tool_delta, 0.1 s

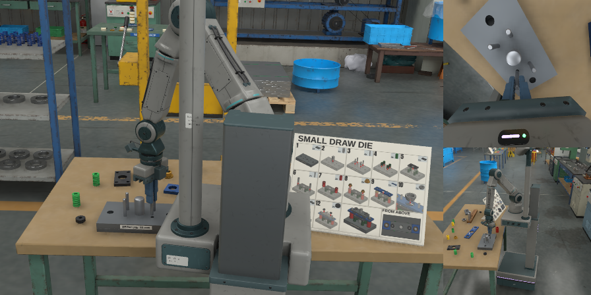R -190 713 1359, -1 100 0, 52 0 85, 9. Base. Camera 809, 1 37 93, 100 -3 0

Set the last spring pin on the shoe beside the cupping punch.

R500501507500500500491 B500500500
